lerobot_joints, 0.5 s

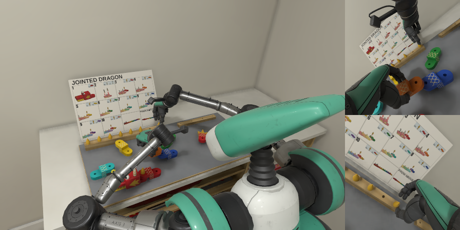R joints 119 6 -90 51 69 -68 48, 760 9 83, 0 2 -100, 100 2 0, 31, tips 15 24 124, 24 70 125, 6 70 125, -10 40 66, -21 39 60. L joints 86 49 -55 127 40 -96 65, 567 138 82, 17 2 -99, -98 -6 -17, 33, tips 14 -22 125, 24 -71 125, 6 -70 125, -10 -42 56, -22 -41 51. Torso joints 81. Base. Camera -130 419 726, 75 -41 -53, -45 -89 6
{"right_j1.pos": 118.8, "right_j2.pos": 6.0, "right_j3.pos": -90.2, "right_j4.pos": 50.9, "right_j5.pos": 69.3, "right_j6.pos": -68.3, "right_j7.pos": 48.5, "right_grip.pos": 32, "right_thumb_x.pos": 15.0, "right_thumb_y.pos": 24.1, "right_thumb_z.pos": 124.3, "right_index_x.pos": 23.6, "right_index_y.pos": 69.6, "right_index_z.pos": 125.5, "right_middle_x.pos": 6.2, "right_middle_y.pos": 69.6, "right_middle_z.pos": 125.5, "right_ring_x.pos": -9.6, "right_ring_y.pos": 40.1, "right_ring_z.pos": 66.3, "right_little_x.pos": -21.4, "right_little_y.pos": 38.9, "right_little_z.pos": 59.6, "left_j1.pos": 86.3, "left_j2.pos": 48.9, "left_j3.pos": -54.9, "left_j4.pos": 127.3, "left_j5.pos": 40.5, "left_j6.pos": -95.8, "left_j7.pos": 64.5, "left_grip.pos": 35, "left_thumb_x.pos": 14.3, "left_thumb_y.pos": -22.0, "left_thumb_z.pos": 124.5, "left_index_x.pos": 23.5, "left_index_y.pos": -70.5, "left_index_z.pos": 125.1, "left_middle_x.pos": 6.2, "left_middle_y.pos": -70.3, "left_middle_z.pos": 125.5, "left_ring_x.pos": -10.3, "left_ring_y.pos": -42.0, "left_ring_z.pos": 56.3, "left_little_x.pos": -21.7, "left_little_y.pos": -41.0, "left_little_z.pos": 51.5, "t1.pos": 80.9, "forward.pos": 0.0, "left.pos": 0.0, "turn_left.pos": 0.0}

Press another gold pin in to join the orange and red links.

{"right_j1.pos": 118.8, "right_j2.pos": 6.0, "right_j3.pos": -90.2, "right_j4.pos": 51.0, "right_j5.pos": 69.3, "right_j6.pos": -68.3, "right_j7.pos": 48.5, "right_grip.pos": 32, "right_thumb_x.pos": 15.1, "right_thumb_y.pos": 24.2, "right_thumb_z.pos": 124.3, "right_index_x.pos": 23.9, "right_index_y.pos": 69.6, "right_index_z.pos": 124.7, "right_middle_x.pos": 6.2, "right_middle_y.pos": 70.2, "right_middle_z.pos": 125.5, "right_ring_x.pos": -9.6, "right_ring_y.pos": 40.1, "right_ring_z.pos": 66.3, "right_little_x.pos": -21.3, "right_little_y.pos": 38.9, "right_little_z.pos": 59.7, "left_j1.pos": 86.6, "left_j2.pos": 45.5, "left_j3.pos": -55.8, "left_j4.pos": 130.1, "left_j5.pos": 40.0, "left_j6.pos": -98.8, "left_j7.pos": 66.4, "left_grip.pos": 19, "left_thumb_x.pos": 15.1, "left_thumb_y.pos": -37.8, "left_thumb_z.pos": 121.3, "left_index_x.pos": 22.7, "left_index_y.pos": -63.3, "left_index_z.pos": 123.5, "left_middle_x.pos": 6.0, "left_middle_y.pos": -62.0, "left_middle_z.pos": 122.6, "left_ring_x.pos": -10.5, "left_ring_y.pos": -42.1, "left_ring_z.pos": 56.0, "left_little_x.pos": -21.5, "left_little_y.pos": -41.8, "left_little_z.pos": 50.7, "t1.pos": 80.9, "forward.pos": 0.0, "left.pos": 0.0, "turn_left.pos": 0.0}
